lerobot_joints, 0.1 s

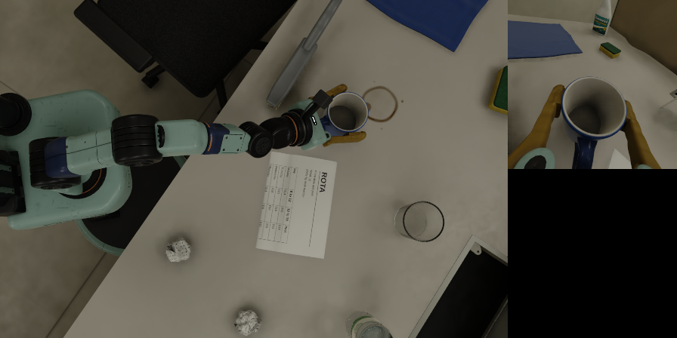R joints 5 47 80 -56 -16 -131, 613 4 100, 87 15 -47, 17 -99 0, 85. Torso joints 567. Camera 397 -168 1000, 1 11 -99, 98 -19 -1
{"j1.pos": 4.8, "j2.pos": 47.1, "j3.pos": 80.3, "j4.pos": -56.5, "j5.pos": -15.5, "j6.pos": -131.1, "grip.pos": 85, "t1.pos": 566.5}

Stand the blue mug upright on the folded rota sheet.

{"j1.pos": 8.6, "j2.pos": 41.8, "j3.pos": 90.7, "j4.pos": -45.0, "j5.pos": -19.0, "j6.pos": -143.8, "grip.pos": 75, "t1.pos": 566.7}
